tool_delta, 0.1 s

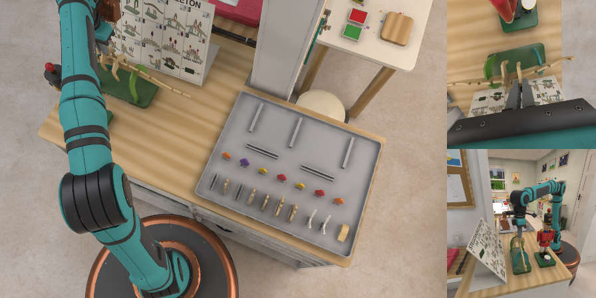R -372 931 675, 0 100 0, -93 0 37, 5. Base. Camera 1146, 1 94 34, 100 -1 0

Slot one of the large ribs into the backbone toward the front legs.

R502500503500500500495
